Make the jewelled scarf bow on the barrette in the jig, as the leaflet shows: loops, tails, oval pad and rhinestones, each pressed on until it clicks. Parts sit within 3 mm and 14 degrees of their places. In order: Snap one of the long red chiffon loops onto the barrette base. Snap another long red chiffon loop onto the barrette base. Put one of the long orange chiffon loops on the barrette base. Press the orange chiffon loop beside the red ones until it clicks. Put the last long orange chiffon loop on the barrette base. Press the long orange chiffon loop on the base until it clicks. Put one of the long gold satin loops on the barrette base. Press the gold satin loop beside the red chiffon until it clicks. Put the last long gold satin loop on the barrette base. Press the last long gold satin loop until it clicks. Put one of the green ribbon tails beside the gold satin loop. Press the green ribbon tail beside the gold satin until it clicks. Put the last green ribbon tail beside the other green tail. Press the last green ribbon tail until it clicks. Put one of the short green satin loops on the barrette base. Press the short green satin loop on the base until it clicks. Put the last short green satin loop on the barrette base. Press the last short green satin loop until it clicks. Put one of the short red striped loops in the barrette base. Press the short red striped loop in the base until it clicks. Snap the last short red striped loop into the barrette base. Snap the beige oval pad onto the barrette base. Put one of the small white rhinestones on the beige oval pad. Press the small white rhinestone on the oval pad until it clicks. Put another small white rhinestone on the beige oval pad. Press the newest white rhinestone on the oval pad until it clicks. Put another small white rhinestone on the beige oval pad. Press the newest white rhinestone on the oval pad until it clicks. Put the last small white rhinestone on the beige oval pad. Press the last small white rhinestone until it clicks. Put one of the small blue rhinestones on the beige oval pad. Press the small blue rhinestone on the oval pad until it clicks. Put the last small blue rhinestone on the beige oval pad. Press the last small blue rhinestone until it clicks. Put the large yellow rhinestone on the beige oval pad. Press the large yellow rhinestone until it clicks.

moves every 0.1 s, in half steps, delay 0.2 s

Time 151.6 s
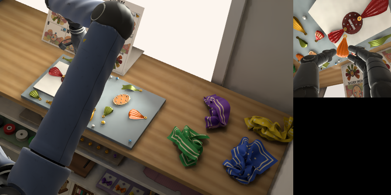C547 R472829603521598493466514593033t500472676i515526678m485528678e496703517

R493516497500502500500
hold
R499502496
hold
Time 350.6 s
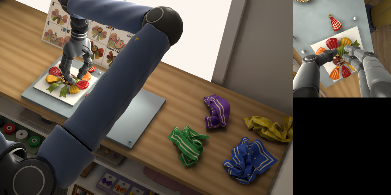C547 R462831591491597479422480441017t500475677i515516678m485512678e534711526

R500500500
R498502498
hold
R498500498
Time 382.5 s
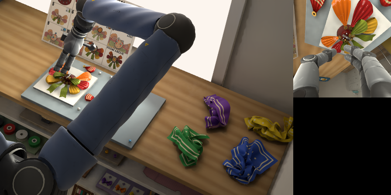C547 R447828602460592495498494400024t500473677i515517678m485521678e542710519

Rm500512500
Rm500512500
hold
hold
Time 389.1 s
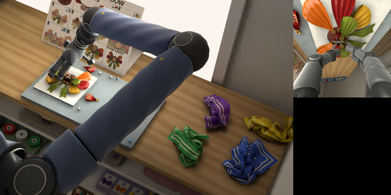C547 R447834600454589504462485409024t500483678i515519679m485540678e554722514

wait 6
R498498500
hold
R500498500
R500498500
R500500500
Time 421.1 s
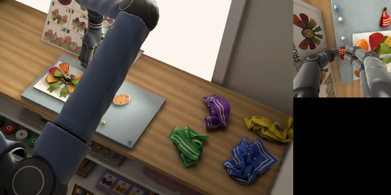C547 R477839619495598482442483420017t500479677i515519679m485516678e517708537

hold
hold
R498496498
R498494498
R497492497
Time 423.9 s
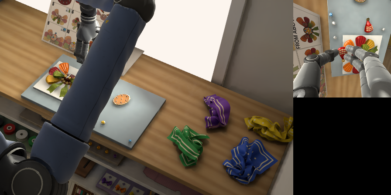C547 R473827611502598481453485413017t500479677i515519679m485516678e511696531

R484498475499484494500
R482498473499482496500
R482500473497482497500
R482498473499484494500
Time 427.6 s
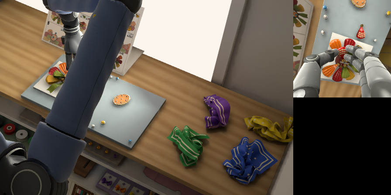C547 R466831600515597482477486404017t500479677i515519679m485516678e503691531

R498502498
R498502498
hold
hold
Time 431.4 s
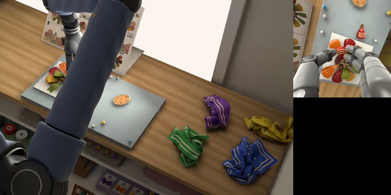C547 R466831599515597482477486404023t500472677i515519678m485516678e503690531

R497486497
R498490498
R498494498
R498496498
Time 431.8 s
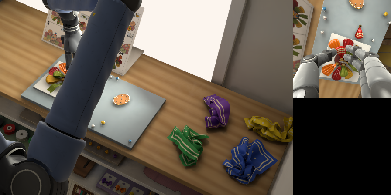C547 R466828599515597482477486404023t500472677i515519678m485516678e503689530

R498496498
hold
hold
hold
R497498503499500496500t500496500i500511500m500514500
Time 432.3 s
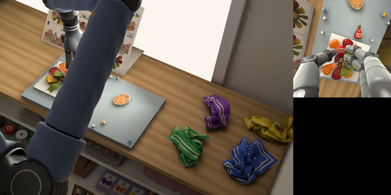C547 R466828599515597482477486404023t500472677i515519678m485516678e503688530

R494498510496502493500t500488500i500519500m500523500
R489500517495506487500t500488500i500518500
R490502521494508483500
R489502523494508483500
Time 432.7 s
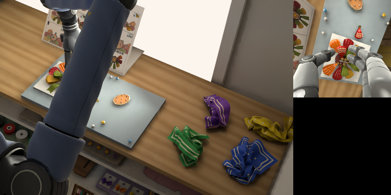C547 R466828601519596479474485405049t500463677i515535679m485534678e496689533

R493502522494508481500
R493502522494508481500
R490502521494508483500
R491506514495506487500
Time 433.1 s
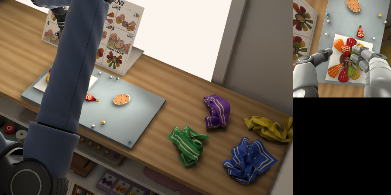C547 R465829605530592473466484407057t500459677i515539679m485539678e480693540

R495510507
R498510502499500496500
hold
hold
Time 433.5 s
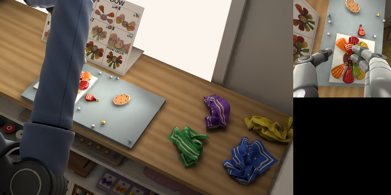C547 R464831608535589470463484409057t500459677i515539679m485539678e471696544

hold
hold
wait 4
R500502498
R500504498
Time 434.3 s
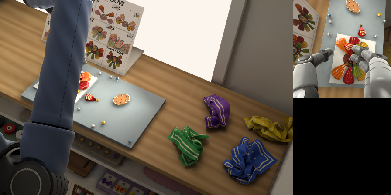C547 R464831608535589470463484409057t500459677i515539679m485539678e471696544

R499506496
R499506496
R498504498
hold
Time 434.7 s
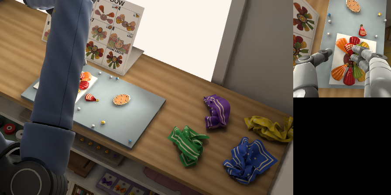C547 R464833607535589470463484409057t500459677i515539679m485539678e472697545

R498502500
R500502498
R500502498
Rm500500501
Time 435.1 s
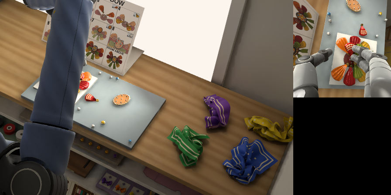C547 R464833608535589470463483409057t500459677i515539679m485539677e472698545

hold
R500502498
hold
Rm500500501
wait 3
R499504496
hold
hold
R500504498
hold
hold
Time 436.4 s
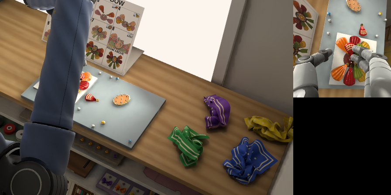C547 R464833608534589469463483409057t500459677i515539679m485539678e472698545

R500496498
R501488496504500499500
R507476492509500504500
R512466491514498509500
R518466488520498514500e588460456
R520470487522498516500
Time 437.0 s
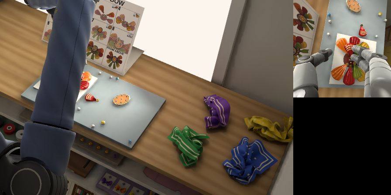C547 R465830607533591473463486408057t500459677i515539679m485539679e479693541

R516476488518498516500
R510480492515498513500
R507486496510498510500
R502490498506498507500
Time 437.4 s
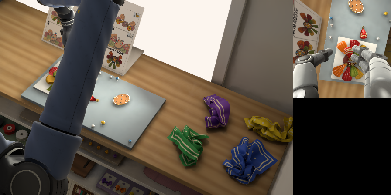C547 R468825605523596487466495406057t500459677i515539679m485539679e498687531

R500494498
R498496498
hold
hold
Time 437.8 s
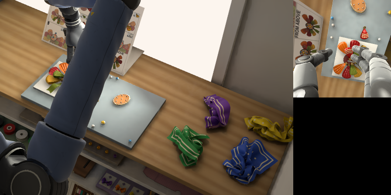C547 R469823605519598491467497406057t500459677i515539679m485539679e502686528

R500498498502500500500
hold
hold
hold
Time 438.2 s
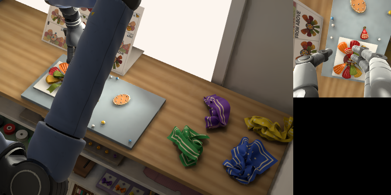C547 R470823605520598491467498406057t500459677i515539679m485539679e503686528

R501498485499498504500t500509500i500491500m500490500
R506498470498496511500t500512500i500487500m500487500
R514502452496492517500t500501499i500498499m500498499
R519504438495490524500t500505499i500496499m500496499
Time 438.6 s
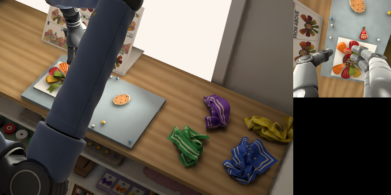C547 R470823602516598491469496405044t500466677i515533679m485532679e508686525

R522506432494488528500t500504500i500496500m500497500
R521506430494488528500t500504500i500496500m500496500e600520443
R518518434495490524500t500503499i500497499m500496499
R514528446496492519500t500501500i500499500m500498500
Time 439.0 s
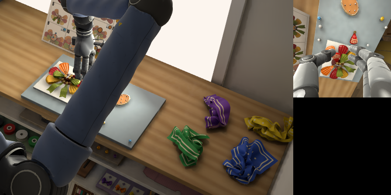C547 R475825588499599488478488403035t500471676i515528678m485528678e529688514

R510536463497496513500t500502500i500498500m500498500
R505538478t500503500i500497500m500498500
R502528489m500498499
R499516494t500499500i500501500m500501500
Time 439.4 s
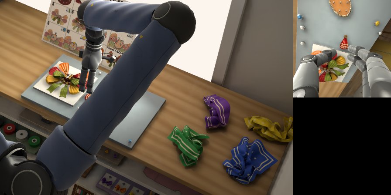C547 R477833580490599486483485403031t500473676i515526678m485526678e540694509

R499506496
R499502496t500498501
hold
hold
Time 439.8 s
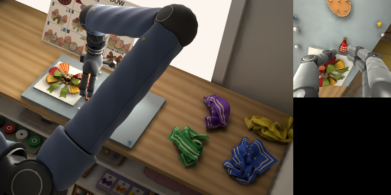C547 R478835579490599486483484403032t500472676i515527678m485526678e541696509

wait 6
R498500498
R498504498500498500500
R498508498502498500500
R496510499
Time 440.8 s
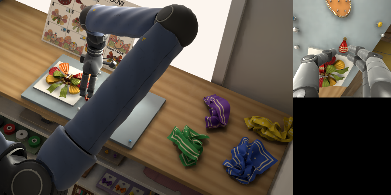C547 R478836579490598486484484403033t500472677i515527678m485526678e541696510

R496510499
R498508498502500498500
R498506498
R498502498
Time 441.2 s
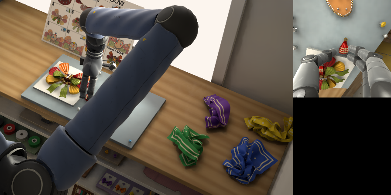C547 R478839579491599487484486402033t500472677i515527678m485526678e542698510

R498500500
hold
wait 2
R496498499500498500500
hold
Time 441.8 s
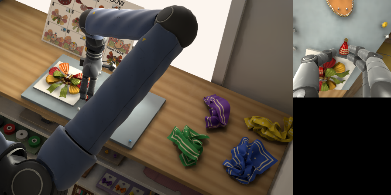C547 R478839579491599487484486402032t500472677i515527678m485526678e542698511

R498498498
Re498500500
Rt500501499
hold
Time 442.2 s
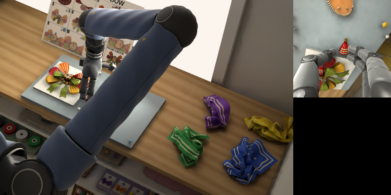C547 R478839579491599487485486402032t500472677i515527678m485526678e541697511

hold
R498498498502500500500t500499500
R498500498504500499500
hold
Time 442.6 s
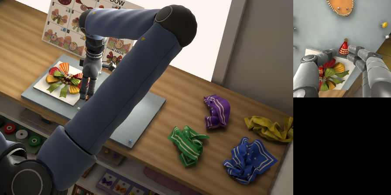C547 R478839578491599488485486402032t500473676i515527678m485526678e541697510

hold
Rt500500501
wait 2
R496498499
Rt500504500i500496500m500496500
Rt500505500
Rt500506500i500496500m500495500
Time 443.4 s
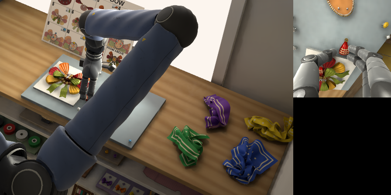C547 R477839579491599489485488402032t500473677i515527678m485526678e541697510

Rt500505500i500495500m500495500
Rt500505500m500495500
Rt500505500i500495500m500495500
Rt500500499i500495500m500501500
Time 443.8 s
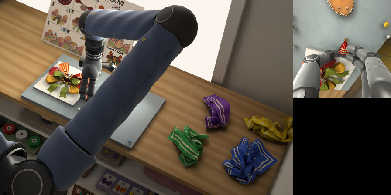C547 R477840578491599489485488402020t500479677i515522678m485521678e541697510

Rt500500499i500495500
Ri500495500m500500499
Ri500494500
hold
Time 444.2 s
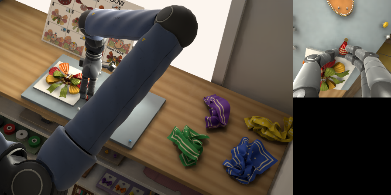C547 R477839578491599489485487402018t500479677i515518679m485521678e541697510

Ri500493499
Ri500497499
Rt500504499i500495498m500498500
hold
Rm500498499
Rt500504499i500494498m500497499
hold
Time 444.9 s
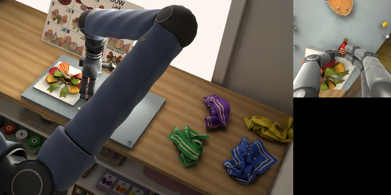C547 R477839578491599488485487402017t500479677i515517679m485520678e541697510

hold
R498498500
hold
hold
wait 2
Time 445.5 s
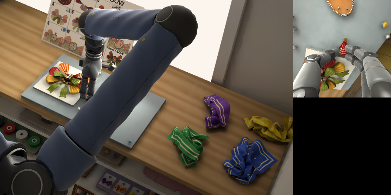C547 R477839578491599489485487402017t500480677i515517679m485520678e541697510

R498496498
hold
R498496500
R498496500
R498494498
R498494498
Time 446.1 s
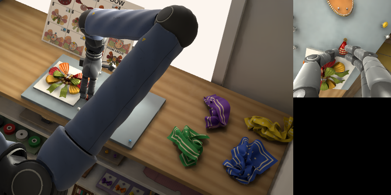C547 R478839579491599489485488402017t500479677i515517679m485520678e541697510

R498494498
R498492498
R498488498
R498488498
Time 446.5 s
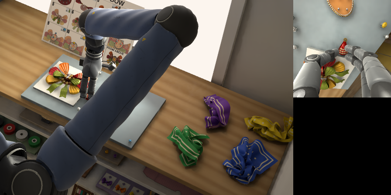C547 R478838578491599489485488402017t500479677i515517679m485520678e541696509

R496490501
R496492501
R498494498
hold
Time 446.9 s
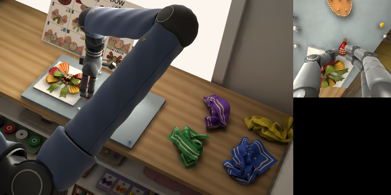C547 R477836579491599489485488402017t500479677i515517679m485520678e541695509

R498496498
hold
hold
hold
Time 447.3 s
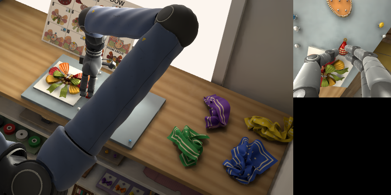C547 R477836578491599489485488402016t500479677i515517679m485520678e541695508

hold
R496488501
R496476501
R493462504
R490454508500502500500e488476492
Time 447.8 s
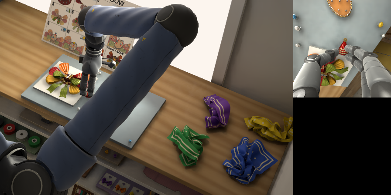C547 R477834579491599489485488402016t500479677i515517679m485520678e541694508

R481460517500508500500
R473470525500512500500
R470486529500516500500
R468494532502518502500
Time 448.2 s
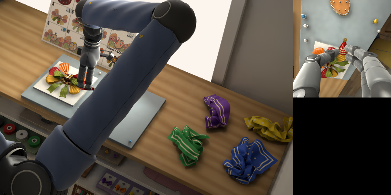C547 R474826582490599489480488403016t500479677i515517679m485520678e538690508

R470498529502518502500
R468498530502518502500
R468498532500518502500
R468500532500518502500e485514526
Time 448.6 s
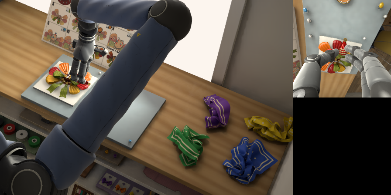C547 R468825589488599492467488406016t500479677i515517679m485520678e536693512

R466498532502520500500
R466498530502520500500
R466498530502518502500
R470498531502518502500
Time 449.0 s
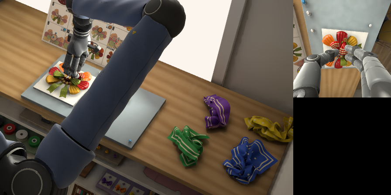C547 R461825596487599494454488412016t500479677i515516679m485520678e532696518

R468498530502518502500
R466498530502518502500
R468498530502518502500
R470500529502518502500
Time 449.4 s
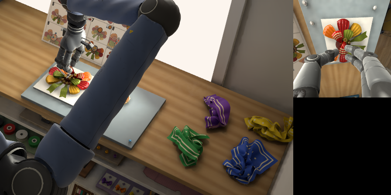C547 R454825603485599497442489419016t500479677i515516679m485520678e530699523

R475506524502516502500
R481512515500510500500e489516517
R487514507500504500500
R492510502
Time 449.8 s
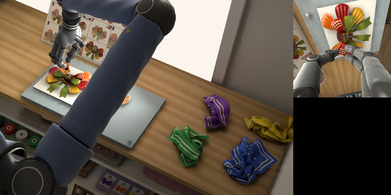C547 R449827608484599499434489426016t500479677i515516679m485520678e527703527

hold
R500498500
hold
hold
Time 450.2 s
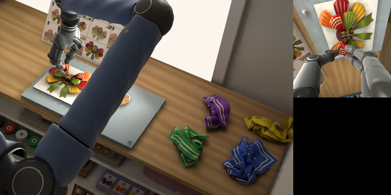C547 R449829609484599499434489426016t500479677i515516679m485520678e527704527

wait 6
R498500498
R496502499
R496504499
R498504498
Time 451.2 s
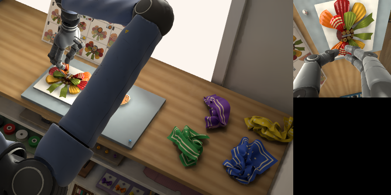C547 R449829609484599499434489426016t500479677i515516679m485520678e527704528

R498504498
R498502498
hold
R498498498
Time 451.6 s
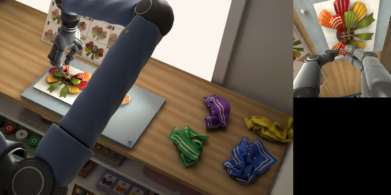C547 R449830609484599499434489426016t500479677i515516679m485520678e527705528

hold
R498498498
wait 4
R498500498
hold
R498500498
R496500499
R496502501
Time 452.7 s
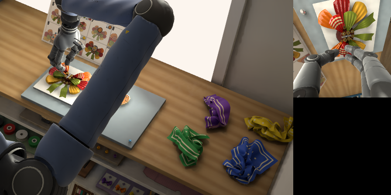C547 R449831609484599499434489426016t500479677i515516679m485520678e527705528

R498502500
R498502500
hold
hold
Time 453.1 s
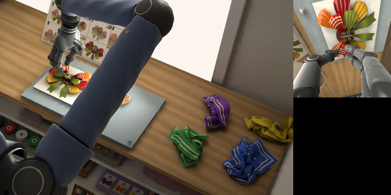C547 R449832609484599499434489426016t500479677i515516679m485520678e527705528

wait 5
R498500498
hold
hold
hold
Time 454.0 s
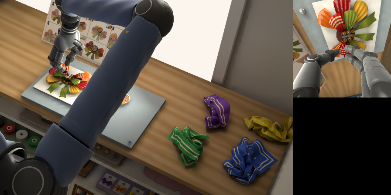C547 R449832609484599499434489426016t500479677i515516679m485520678e527706529

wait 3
Rt500498499i500499500m500500499
Ri500499500m500500499
Ri500500499m500500501
Rt500498500i500501500m500500501
Rt500496500i500501500
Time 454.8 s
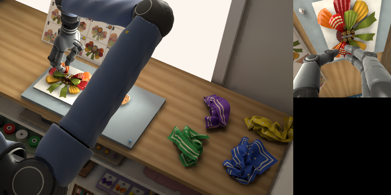C547 R449832609484599499434489426018t500478676i515516679m485520677e527706529

Rt500496501i500500501
Rt500496501
Ri500499500
hold
